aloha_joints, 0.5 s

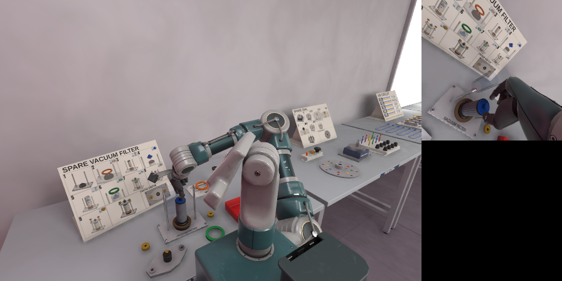R joints 135 22 -108 116 90 -81 86, 462 11 160, 0 -17 -99, 100 1 -1, 18, tips 15 24 125, 15 70 125, 6 44 74, -10 40 66, -21 39 60. Torso joints 563. Base. Camera -204 253 657, 80 -47 -37, -51 -86 -2
[2.350, 0.392, -1.890, 2.018, 1.569, -1.406, 1.500, 0.19, 0.015, 0.024, 0.125, 0.015, 0.070, 0.125, 0.006, 0.044, 0.074, -0.010, 0.040, 0.066, -0.021, 0.039, 0.060, 0.563, 0.000, 0.000, 0.000]

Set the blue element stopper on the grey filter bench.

[2.336, 0.391, -1.900, 2.034, 1.548, -1.399, 1.523, 0.14, 0.015, 0.031, 0.125, 0.015, 0.065, 0.125, 0.006, 0.044, 0.074, -0.010, 0.040, 0.066, -0.021, 0.040, 0.060, 0.563, 0.000, 0.000, 0.000]
